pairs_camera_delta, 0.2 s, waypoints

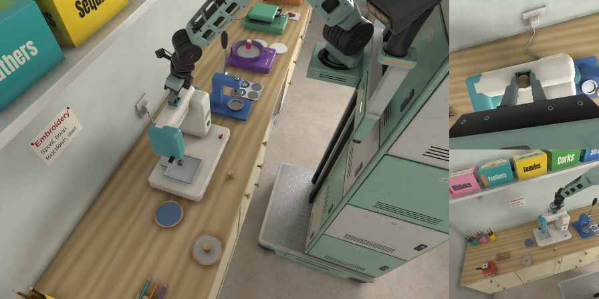R -179 -190 983, -32 47 82, 34 -75 56, 25. Camera 966, 0 -60 -80

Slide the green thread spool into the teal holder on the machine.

position x=+0 y=+0 z=+0 grip=+25
